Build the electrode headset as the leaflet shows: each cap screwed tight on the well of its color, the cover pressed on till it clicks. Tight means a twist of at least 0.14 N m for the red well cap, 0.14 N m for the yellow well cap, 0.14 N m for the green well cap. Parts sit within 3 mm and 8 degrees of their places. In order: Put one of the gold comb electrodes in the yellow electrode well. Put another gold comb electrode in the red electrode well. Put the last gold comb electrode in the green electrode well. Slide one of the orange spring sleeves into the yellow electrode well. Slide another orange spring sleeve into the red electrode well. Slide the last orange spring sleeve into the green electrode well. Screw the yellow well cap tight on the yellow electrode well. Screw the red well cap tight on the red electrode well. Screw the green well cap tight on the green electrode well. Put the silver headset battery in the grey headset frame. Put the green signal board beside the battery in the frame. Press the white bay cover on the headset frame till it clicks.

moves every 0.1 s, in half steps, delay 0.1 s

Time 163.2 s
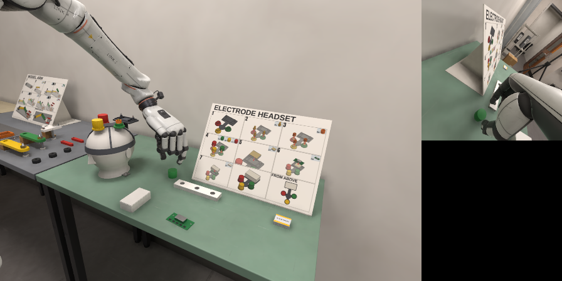C521 R464597443500600499588500453029t521532676i521602678m509562605r486557593l470555584e401477373

R499516498
hold
hold
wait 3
R499500498
R500500500
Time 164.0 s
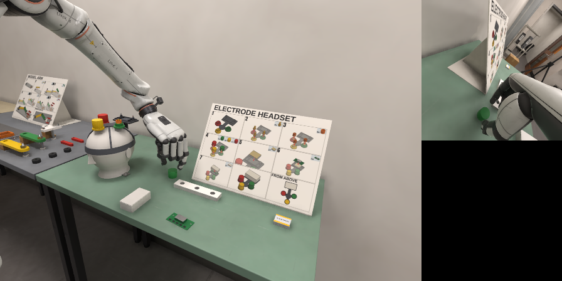C521 R464602443501600500589499454029t521532676i521602678m509562605r486557593l470555584e402479374

hold
R499498498
hold
R499500498
R501510497
R504524494
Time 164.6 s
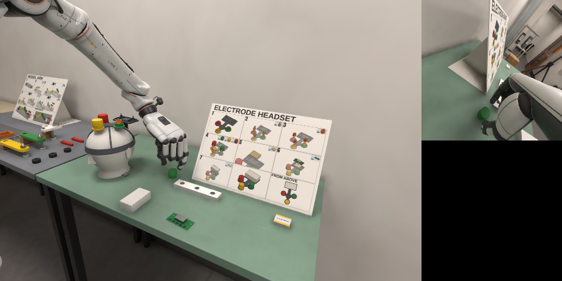C521 R464603443501600500589499454029t521532676i521602678m509562605r486557593l470555584e402479374

R503530492
R500530496t501502500i500498500
R499520498t501505500i500495500
R499512498
Rt500504500i500495500
